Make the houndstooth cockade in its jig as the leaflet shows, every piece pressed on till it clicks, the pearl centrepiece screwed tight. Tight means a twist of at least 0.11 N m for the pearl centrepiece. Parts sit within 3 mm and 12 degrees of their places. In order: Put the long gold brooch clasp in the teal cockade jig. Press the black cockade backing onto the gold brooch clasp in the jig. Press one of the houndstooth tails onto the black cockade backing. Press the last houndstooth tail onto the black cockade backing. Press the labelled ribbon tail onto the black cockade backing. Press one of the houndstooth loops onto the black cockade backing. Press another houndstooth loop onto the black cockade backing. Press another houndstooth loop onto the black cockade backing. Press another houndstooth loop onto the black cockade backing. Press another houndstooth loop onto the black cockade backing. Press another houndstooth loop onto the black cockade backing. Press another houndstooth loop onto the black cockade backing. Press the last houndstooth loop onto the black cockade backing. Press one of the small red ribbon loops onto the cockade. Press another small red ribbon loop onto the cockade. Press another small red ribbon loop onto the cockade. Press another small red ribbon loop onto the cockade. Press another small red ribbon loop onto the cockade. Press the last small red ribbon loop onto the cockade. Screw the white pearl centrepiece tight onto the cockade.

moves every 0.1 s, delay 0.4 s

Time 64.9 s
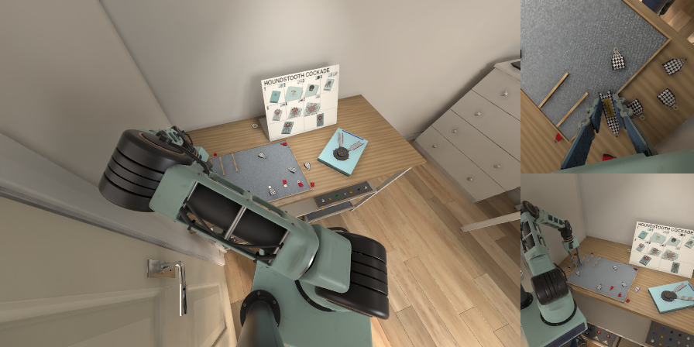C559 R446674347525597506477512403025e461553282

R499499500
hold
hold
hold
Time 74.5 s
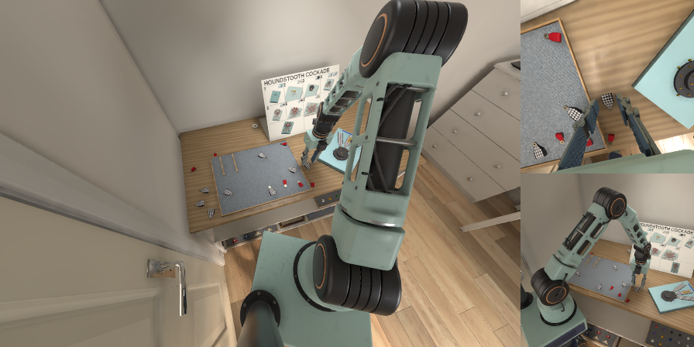C559 R559673373497600500596503528040e551530322

R500502500
hold
R500500500
R500500500500500500460
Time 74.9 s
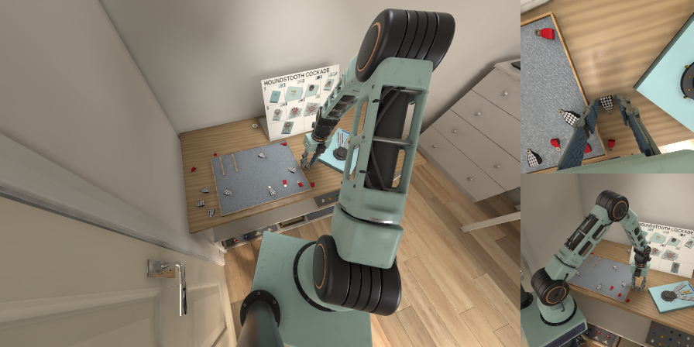C559 R560677373497600500596503527040e552534324

hold
hold
hold
hold
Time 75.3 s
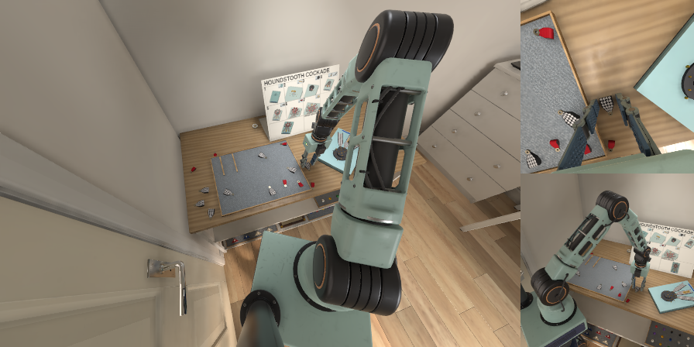C559 R560677373497600500596503527040e552534324

hold
R500499501
R499495500
R499490499
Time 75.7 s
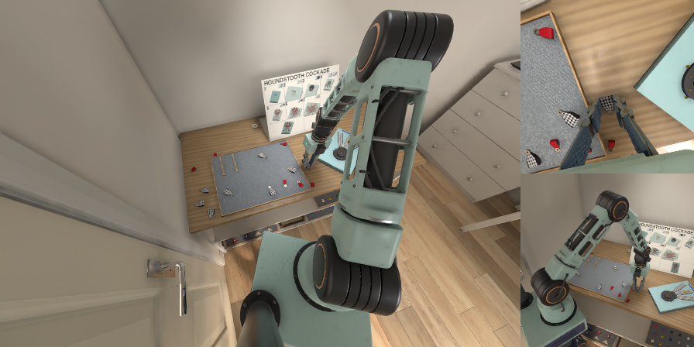C559 R560677373497600500596503527025e552534324

R499487499
R500486500
R500491500
hold
hold
